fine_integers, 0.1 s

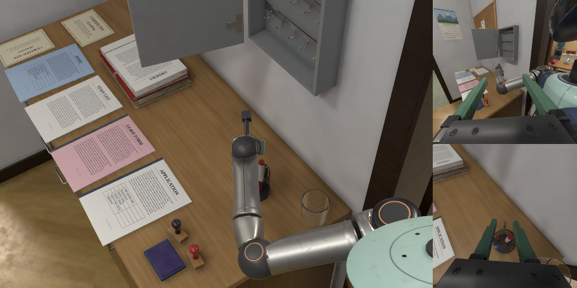R 412 -579 1008, 4 -71 -70, -100 -8 3, 36. L 270 111 1347, 12 -99 -7, -99 -13 5, 80. Camera 221 444 2206, 18 -63 -75, -97 -22 -6
41233,-57924,100755,18309,-16778,7429,3619,26965,11124,134738,13772,-11534,12254,8000

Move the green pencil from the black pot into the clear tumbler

41255,-58053,100461,18310,-16796,7438,3619,26961,11126,134739,13769,-11535,12255,8000
